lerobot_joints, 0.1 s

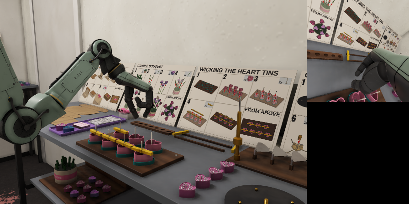R joints -6 10 120 -27 -97 33, 593 -32 108, 5 -4 -100, 78 -62 7, 4, tips 19 39 149, 21 73 150, 8 53 90, -13 48 80. Torso joints 670. Base. Camera -26 -736 329, 68 71 -19, 72 -70 0
{"j1.pos": -5.7, "j2.pos": 10.0, "j3.pos": 119.8, "j4.pos": -27.4, "j5.pos": -97.3, "j6.pos": 32.9, "grip.pos": 4, "thumb_x.pos": 19.4, "thumb_y.pos": 39.4, "thumb_z.pos": 148.7, "index_x.pos": 21.2, "index_y.pos": 73.4, "index_z.pos": 149.7, "middle_x.pos": 8.0, "middle_y.pos": 52.5, "middle_z.pos": 89.9, "ring_x.pos": -13.3, "ring_y.pos": 48.4, "ring_z.pos": 80.1, "t1.pos": 669.9, "forward.pos": 0.0, "left.pos": 0.0, "turn_left.pos": 0.0}

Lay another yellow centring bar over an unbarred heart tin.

{"j1.pos": -6.6, "j2.pos": 13.4, "j3.pos": 115.0, "j4.pos": -32.3, "j5.pos": -99.6, "j6.pos": 40.0, "grip.pos": 4, "thumb_x.pos": 19.3, "thumb_y.pos": 39.2, "thumb_z.pos": 148.8, "index_x.pos": 21.1, "index_y.pos": 73.7, "index_z.pos": 149.7, "middle_x.pos": 7.3, "middle_y.pos": 52.4, "middle_z.pos": 89.6, "ring_x.pos": -13.3, "ring_y.pos": 49.1, "ring_z.pos": 79.7, "t1.pos": 669.9, "forward.pos": -0.1, "left.pos": 0.0, "turn_left.pos": 0.0}
